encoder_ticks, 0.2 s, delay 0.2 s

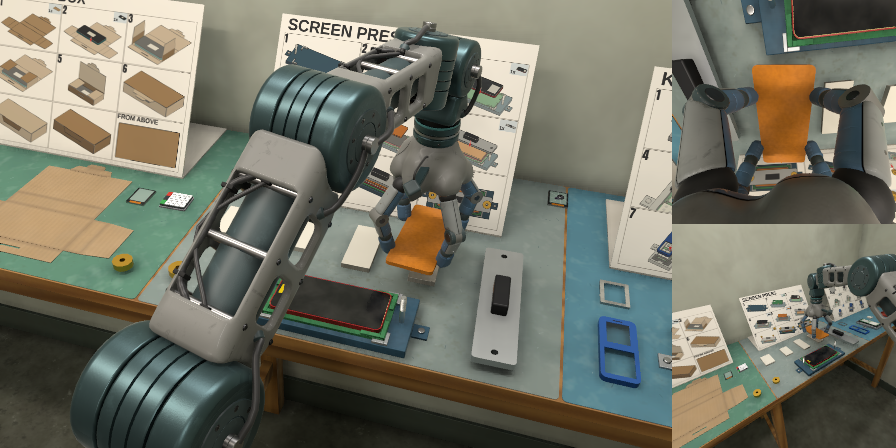R joints -3 0 48 58 0 75 -54, 729 30 63, 0 0 -100, 55 83 0, 95, tips 0 -56 157, 56 0 157, 0 58 157, -57 0 157. Torso joints 504. Camera 21 -275 647, 67 43 -60, 55 -83 2
2018,2049,2589,2707,2050,2897,1432,95,0,-56,157,56,0,157,0,58,157,-57,0,157,504

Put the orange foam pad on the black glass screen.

1992,2071,2506,2819,2052,2866,1584,80,0,-48,156,42,3,155,-3,41,155,-39,3,154,504
